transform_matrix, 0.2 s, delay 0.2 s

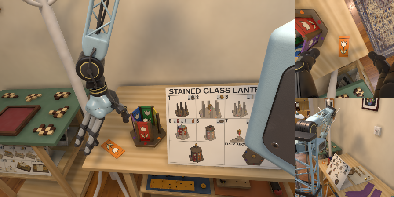R 702 156 148, -1 3 -100, -20 98 3, 127, tips 0 -77 176, 30 125 157, 0 73 179, -30 125 157. Camera 143 308 680, 69 -42 -60, -59 -79 -13
matrix: -0.981 -0.196 -0.005 0.702 -0.196 0.980 0.027 0.156 0.000 0.027 -1.000 0.148; gripper: 0.127; thumb: 0.000 -0.077 0.176; index: 0.030 0.125 0.157; middle: 0.000 0.073 0.179; ring: -0.030 0.125 0.157

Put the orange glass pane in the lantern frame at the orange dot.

matrix: -0.981 -0.196 -0.004 0.703 -0.196 0.980 0.040 0.155 -0.003 0.040 -0.999 0.094; gripper: 0.101; thumb: 0.000 -0.066 0.176; middle: 0.000 0.056 0.178; ring: -0.030 0.124 0.157
